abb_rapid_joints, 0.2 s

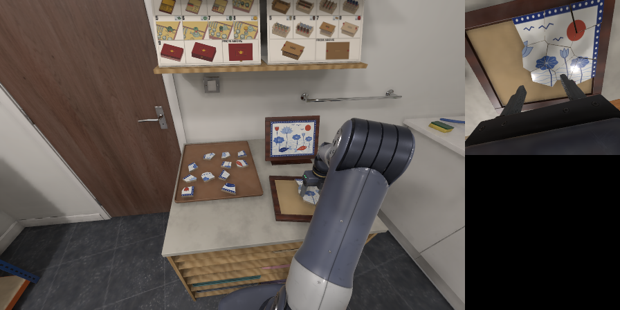R joints 31 39 83 0 59 -30, 465 -246 889, -1 0 -100, -3 -100 0, 73. Torso joints 455. Base. Camera 26 144 1492, 77 -7 -63, -10 -100 0
MoveAbsJ [31.2,38.6,82.8,-0.3,58.8,-29.5], vmax, fine, tool0;
g_MoveTo 72.5;
Set_torso [455.0];
Set_base [0.0,0.0,0.0];

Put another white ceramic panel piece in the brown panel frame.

MoveAbsJ [29.9,38.9,82.2,-0.3,59.2,-31.2], vmax, fine, tool0;
g_MoveTo 75.4;
Set_base [0.0,-0.1,0.0];
